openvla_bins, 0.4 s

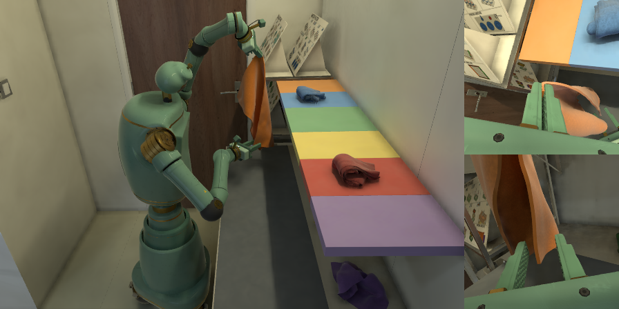R 112 -51 1641, 76 -34 56, 65 35 -67, 35. L 119 -439 1483, 53 35 78, 4 90 -43, 3. Base. Camera 1767, -3 -87 -49

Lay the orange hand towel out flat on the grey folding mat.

130 127 129 128 128 128 54 128 128 128 128 128 128 8 128 128 128
